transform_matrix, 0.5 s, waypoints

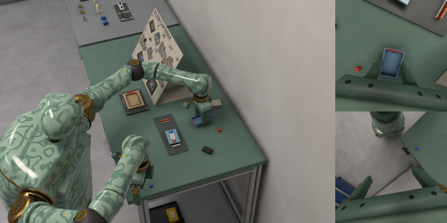R 410 -40 207, 0 0 -100, 0 100 0, 110. L 530 503 25, 0 0 -100, -61 79 0, 49. Base. Camera 739 -895 1461, -18 69 -70, 98 21 -5
right matrix: -1.000 0.000 -0.002 0.410 0.000 1.000 -0.001 -0.040 0.002 -0.001 -1.000 0.207; gripper: 0.110
left matrix: -0.789 -0.614 -0.002 0.530 -0.614 0.789 0.000 0.503 0.002 0.001 -1.000 0.025; gripper: 0.049
base: 0.000 0.000 0.000

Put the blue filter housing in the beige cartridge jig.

right matrix: -1.000 0.000 -0.001 0.410 0.000 1.000 0.000 -0.040 0.001 0.000 -1.000 0.207
left matrix: -0.907 -0.421 -0.001 0.474 -0.421 0.907 0.002 0.491 0.000 0.003 -1.000 0.070; gripper: 0.039
